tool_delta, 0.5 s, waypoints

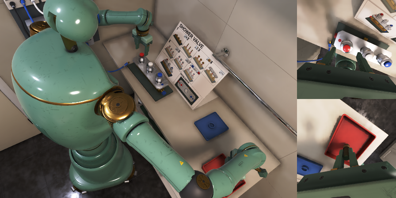R 402 885 216, 0 100 0, -28 0 -96, 15. L 5 794 854, 0 100 0, 70 0 -72, 64. Base. Camera 1762, 5 84 55, 100 -6 0

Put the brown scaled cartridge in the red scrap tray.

R499499520500500500485 L500500500500500500500 B500500500
